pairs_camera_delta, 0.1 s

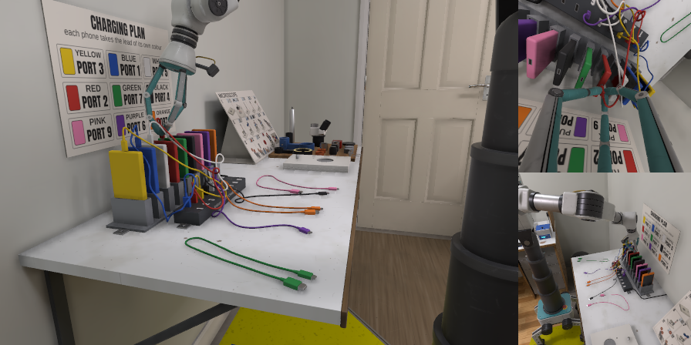R -232 -99 797, -28 96 10, -33 0 -95, 0, tips 0 -12 196, 4 2 199, -3 2 199. Base. Camera 286, -2 -97 -25

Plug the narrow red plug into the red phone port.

position x=+0 y=-2 z=-1 rotation rx=-0.1 ry=+0.0 rz=-0.1 grip=+54 thumb thumb_x=+0 thumb_y=+27 thumb_z=-12 index index_x=-40 index_y=-23 index_z=-26 middle middle_x=+40 middle_y=-23 middle_z=-26 | base forward=+0 left=+0 turn_left=+0.0
